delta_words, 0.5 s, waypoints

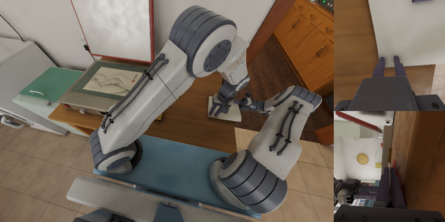R 342 538 416, -98 0 22, 0 100 0, 2. L 260 532 319, 0 100 -1, 98 0 -22, 20. Camera 1335, 0 84 53, 100 0 0

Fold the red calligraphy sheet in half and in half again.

R down 1 tipaway 0 close 2 L down 12 near 1
